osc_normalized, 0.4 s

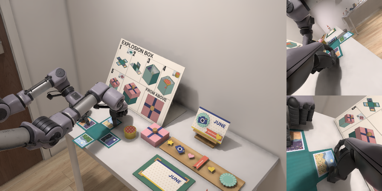R 692 -68 0, -4 -4 -100, 75 66 -6, 28, tips 15 17 108, 24 77 110, 5 43 74, -11 40 67, -27 37 59. L 591 66 -9, 2 -27 -96, -7 96 -27, 0, tips 33 -78 95, 26 -110 121, 5 -40 64, -11 -37 59, -27 -36 55. Base. Camera -20 -960 974, 57 57 -59, 70 -72 -1

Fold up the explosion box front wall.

[-0.024, 0.007, 0.124, 0.000, 0.000, 0.000, 0.43, 0.000, 0.000, 0.000, -0.001, -0.006, -0.001, 0.000, 0.000, 0.000, 0.000, 0.000, 0.000, 0.000, 0.000, 0.000, 0.000, 0.000, 0.000, 0.000, 0.000, 0.000, 1.00, 0.000, 0.000, 0.000, 0.000, 0.000, 0.000, 0.000, 0.000, 0.000, 0.000, 0.000, 0.000, 0.000, 0.000, 0.000, 0.000, 0.000, 0.000]
